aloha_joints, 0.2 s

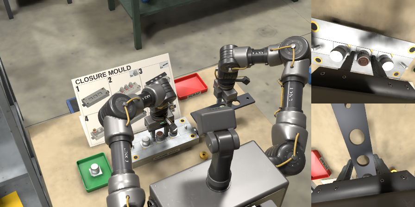R joints 121 40 -129 105 -68 19 -118, 519 -343 972, 0 0 -100, -100 4 0, 58. L joints 106 -13 -117 72 -66 24 -6, 538 -54 920, 0 0 -100, 4 100 0, 46. Torso joints 702. Base. Camera -491 430 2299, 63 -29 -72, -44 -90 -3
[1.852, -0.223, -2.039, 1.250, -1.145, 0.421, -0.107, 0.42, 2.120, 0.706, -2.247, 1.827, -1.180, 0.324, -2.058, 0.52, 0.702, 0.000, 0.000, 0.000]

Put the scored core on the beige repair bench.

[1.852, -0.221, -2.038, 1.254, -1.145, 0.419, -0.105, 0.07, 2.127, 0.706, -2.245, 1.830, -1.185, 0.328, -2.056, 0.43, 0.702, 0.000, 0.000, 0.000]
